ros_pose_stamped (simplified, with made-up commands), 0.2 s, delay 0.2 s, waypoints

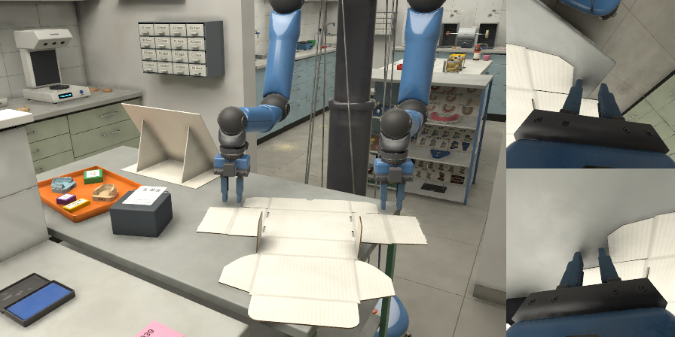R 517 -278 21, 3 -3 -100, -13 99 -3, 31. L 459 155 21, 2 4 -100, -13 99 3, 31. Base. Camera 1575 103 526, -90 -27 -35, -28 96 -2
right_pose: {position: {x: 0.5166, y: -0.2776, z: 0.0211}, orientation: {x: -0.067, y: 0.998, z: -0.014, w: 0.014}}
right_gripper: {position: 0.0305}
left_pose: {position: {x: 0.4587, y: 0.1554, z: 0.0213}, orientation: {x: -0.065, y: 0.998, z: 0.018, w: 0.012}}
left_gripper: {position: 0.0310}
base: {forward: 0.0000, left: 0.0000, turn_left: 0.000}

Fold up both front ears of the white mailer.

right_pose: {position: {x: 0.5144, y: -0.2699, z: 0.0111}, orientation: {x: -0.067, y: 0.998, z: -0.014, w: 0.015}}
left_pose: {position: {x: 0.4566, y: 0.1485, z: 0.0113}, orientation: {x: -0.063, y: 0.998, z: 0.018, w: 0.010}}
base: {forward: -0.0001, left: 0.0001, turn_left: 0.001}
